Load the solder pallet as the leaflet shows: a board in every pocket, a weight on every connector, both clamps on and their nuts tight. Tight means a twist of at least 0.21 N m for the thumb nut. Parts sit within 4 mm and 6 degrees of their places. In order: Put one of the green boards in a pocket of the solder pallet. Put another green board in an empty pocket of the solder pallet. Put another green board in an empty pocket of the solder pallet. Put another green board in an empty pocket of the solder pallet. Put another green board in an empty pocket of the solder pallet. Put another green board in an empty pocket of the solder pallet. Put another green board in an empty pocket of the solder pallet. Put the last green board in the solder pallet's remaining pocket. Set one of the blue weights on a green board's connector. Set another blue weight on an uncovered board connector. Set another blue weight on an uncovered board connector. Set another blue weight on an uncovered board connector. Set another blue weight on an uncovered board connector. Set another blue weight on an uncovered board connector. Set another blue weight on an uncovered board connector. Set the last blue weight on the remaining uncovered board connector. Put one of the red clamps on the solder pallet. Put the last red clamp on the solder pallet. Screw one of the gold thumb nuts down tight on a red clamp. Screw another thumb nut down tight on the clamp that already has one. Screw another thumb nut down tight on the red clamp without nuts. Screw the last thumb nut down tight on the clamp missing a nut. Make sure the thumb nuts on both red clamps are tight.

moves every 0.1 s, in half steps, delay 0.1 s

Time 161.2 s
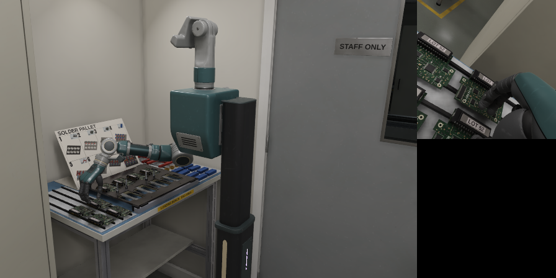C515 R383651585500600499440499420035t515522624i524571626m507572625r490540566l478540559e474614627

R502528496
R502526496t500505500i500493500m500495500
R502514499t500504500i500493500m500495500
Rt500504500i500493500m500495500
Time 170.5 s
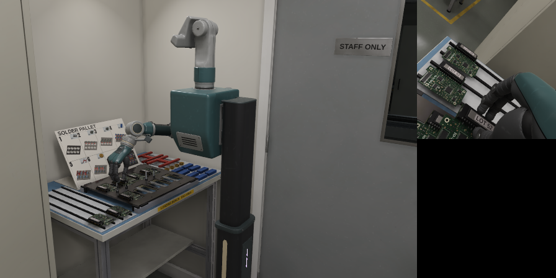C515 R411634603499600499444499417016t515532624i523563625m506562625r490542556l478541551e493596660

R565516557
R555532547
R540552533
R527562520
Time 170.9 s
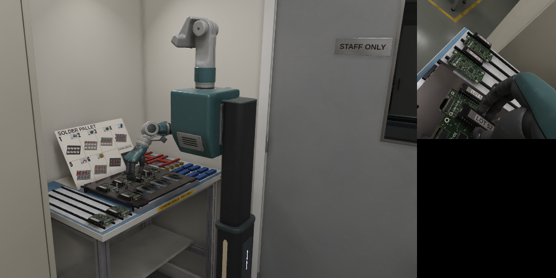C515 R424639615499600499443499418016t515532624i523563625m506562625r490543556l478542551e511594666

R514554510
R505538504
R502520499
hold
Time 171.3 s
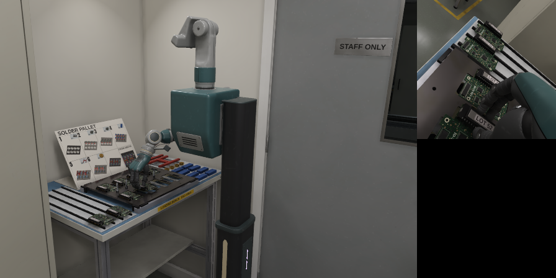C515 R426649618500600499443499418016t515532624i523563625m506562625r490543556l478542551e515596665

hold
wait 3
R499498496
hold
hold
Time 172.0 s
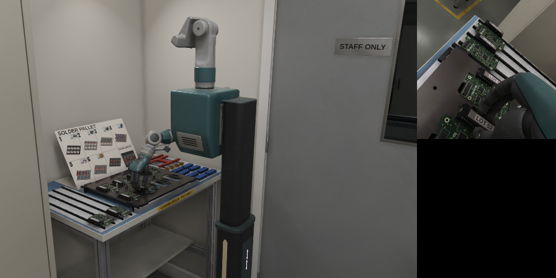C515 R426650617500600499443499418016t515532624i523563625m506562625r490543556l478542551e516597664

R500498497
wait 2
R500504497501496502500
R502510499502492503500
R500514497
R500510497501496502500t500517494
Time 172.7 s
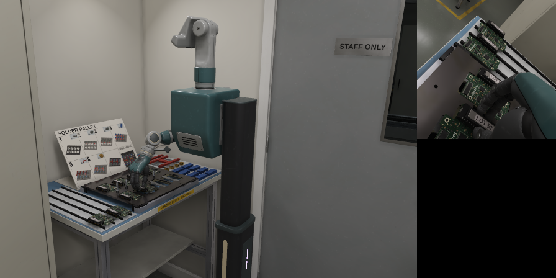C515 R426651618499600500446499416016t515532624i523563625m506562625r490543556l478542551e515597664

R500506497
R500502497500500500500
hold
R500498497
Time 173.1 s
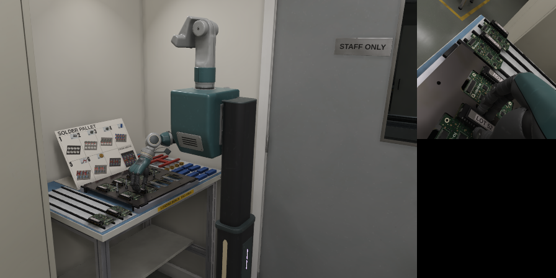C515 R426652617498600500447499415016t515532624i523563625m506562625r490543556l478542551e515598664

hold
R500490497
R502486499
R502488499
R500496497
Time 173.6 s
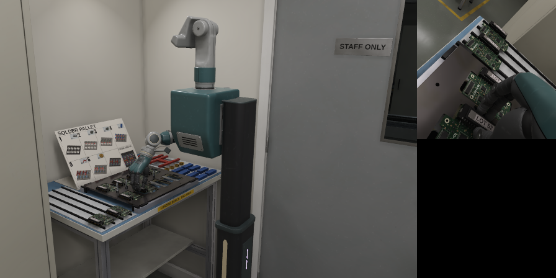C515 R426651618498600500447499415016t515532624i523563625m506563625r490543556l478542551e515597664

hold
hold
R502500496
R502502496500502500500
R502504496
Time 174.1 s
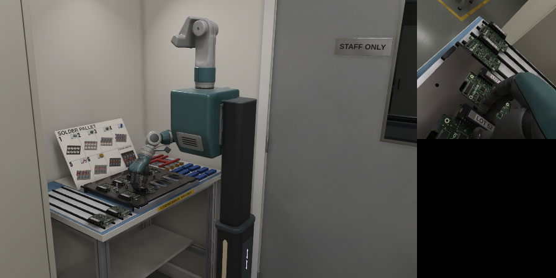C515 R426650617498600500447499415016t515532624i523563625m506563625r490543556l478542551e515597664

R500504497
R500506497
R500508497
hold
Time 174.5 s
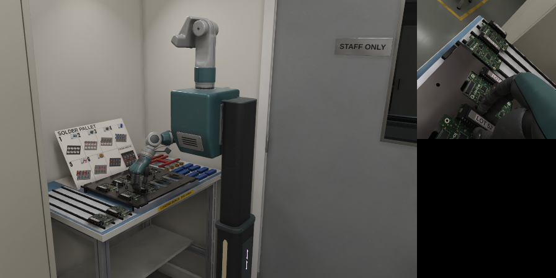C515 R426652617498600500446499416016t515532624i523563625m506563625r490543556l478542551e516597664

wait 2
R500500497t500509498i499496499m500495498
R500502497t500501500i500499500m500499500
Rt500499500i500501500m500501500
R500500497t500499500i500502500m500502500
R500498497t500498500i500503500m500502500
R500496497t500498500i500503500m500503500
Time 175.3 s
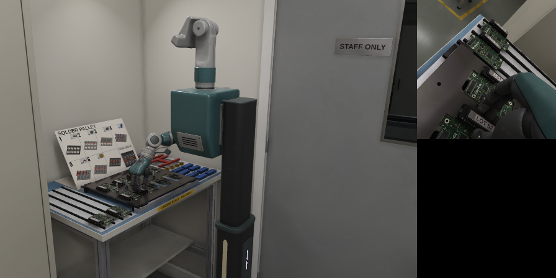C515 R426652617498600500446499416020t515530625i523565625m506564626r490543556l478542551e516598664

R500488497t500492500i500507501m500507500r500498504l500499503
R499478496r500499503
R492472479i500503500r500498507l501498506
R483472456500502500500r500499504l501499504
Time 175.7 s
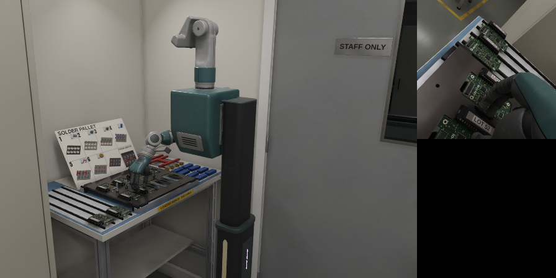C515 R426650617498600500446499416032t515523625i523571626m506570626r490542558l478541553e516597664

R474480428r500500504l500500503e456510490
R468488410500502500500r500500502l500500502
R464494401500504500500r500500502
R462498397
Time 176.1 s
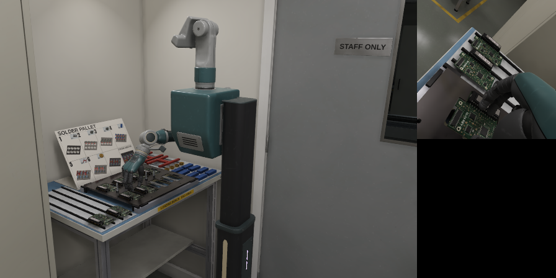C515 R421646604498600500445499416035t515522625i523571625m506572626r490541563l478540557e506599662

R462500397500502500500r500500502l501500501
R463502399499504498500r500499501
R465506402r500499501
R469514412500502500500l500500501
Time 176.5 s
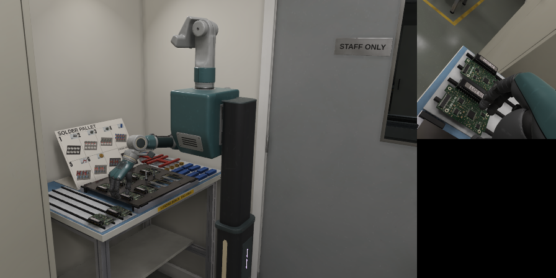C515 R413646582500600499443499418035t515522625i523571625m506572626r490541566l479539559e491606651

R480520441
R490522468
R496514488
hold
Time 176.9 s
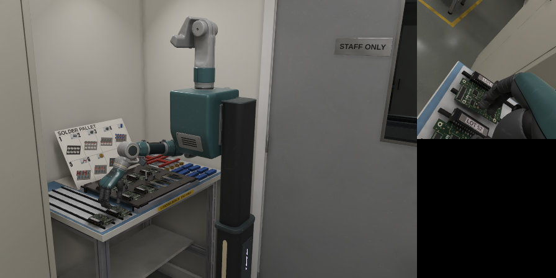C515 R408650569500600500442500418035t515522625i523571625m506572626r490540566l479539560e483610642

hold
R502518499t500504500i500498500m500497500
R502532499t500506500i500496500m500494500
R502530499t500506500
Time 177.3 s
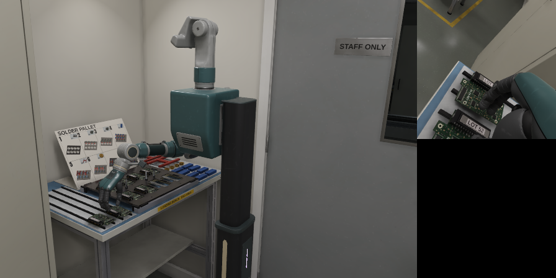C515 R408652568500600499442499418034t515522625i523571625m506571626r490540566l479539560e484611642

R502518499t500505500i500496501m500494500
Rt500505500i500496501m500494500
Rt500505500i500495500m500494500
R500500497t500502499i500493499m500499499
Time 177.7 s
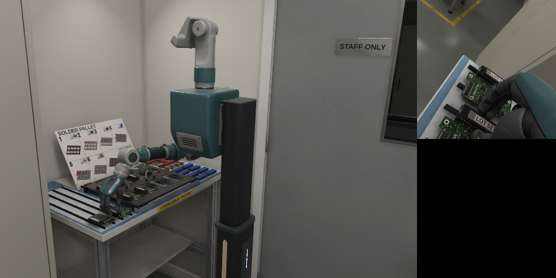C515 R408656569500600499442499418021t515529625i523566626m506564626r490540566l479539560e485612641

Rt500500499i500493499
Rt500505499i500498500m500496499
Rt501514497i499497499m500493498r500500498l500500498
Rt502520494i499494497m499491497r500500497
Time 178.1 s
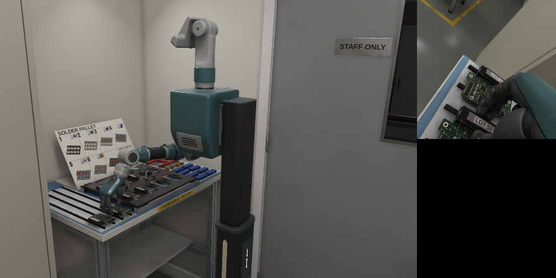C515 R408656569500600499442499418018t515528625i524561626m507562625r490540566l479539560e485612641

Rt502521494i499492497m499490496r500500497l501500497
R500492497t502519494r500500497
R502482499r500500497l501501498
R502466503r500500497l501500498
